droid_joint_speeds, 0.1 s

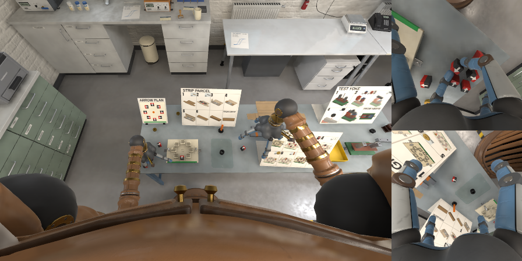R joints -83 -41 72 123 40 -104 -63, 461 -365 296, 0 0 -100, 0 100 0, 195, tips 0 -110 179, 109 0 179, 0 109 179, -109 0 179. L joints -18 -13 23 94 5 -82 -16, 426 315 33, 0 0 -100, -98 19 0, 31, tips 0 25 179, 146 0 157, 0 -25 179, -140 0 163. Torso joints 741. Base. Head 0 63. Camera 97 -2 1105, 45 0 -89, 0 -100 0

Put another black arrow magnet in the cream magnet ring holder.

[0.00, 0.00, 0.00, 0.00, 0.00, 0.00, 0.00, 0.00, 0.000, 0.000, 0.000, 0.000, 0.000, 0.000, 0.000, 0.000, 0.000, 0.000, 0.000, 0.000, -0.01, 0.00, -0.01, -0.01, 0.00, 0.01, 0.02, 0.88, 0.000, -0.053, -0.002, 0.000, 0.000, 0.000, 0.000, 0.055, -0.002, 0.000, 0.000, 0.000, 0.000, 0.000, 0.000, 0.00, 0.00, 0.00]
